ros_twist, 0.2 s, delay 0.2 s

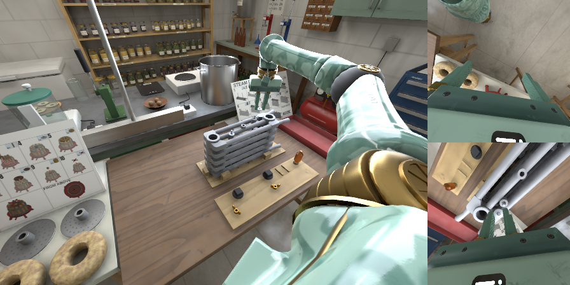R 429 -641 247, 0 1 -100, 76 65 1, 19. L 298 399 289, -1 -1 -100, -1 100 -1, 110. Base. Head -46 40. Camera 138 -61 579, 53 -55 -65, -72 -69 0

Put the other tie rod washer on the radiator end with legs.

right_twist: {linear: {x: 0.011, y: 0.002, z: -0.026}, angular: {x: 0.00, y: 0.00, z: 0.00}}
right_gripper: {position: 0.000}
left_twist: {linear: {x: 0.000, y: 0.000, z: 0.000}, angular: {x: 0.00, y: 0.00, z: 0.00}}
left_gripper: {position: 0.110}
cmd_vel: {linear: {x: 0.000, y: 0.000}, angular: {z: 0.00}}
head: {pan: 0.00, tilt: 0.00}
